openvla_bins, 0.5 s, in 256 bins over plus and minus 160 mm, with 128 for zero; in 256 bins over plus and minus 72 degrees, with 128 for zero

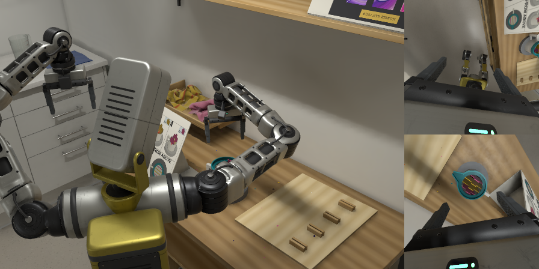R 82 9 1536, 6 86 51, -99 10 -6, 110. L -387 -83 1307, 6 86 50, 98 -14 13, 110. Base. Camera 1026, -6 -86 -50

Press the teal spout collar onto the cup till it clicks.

done
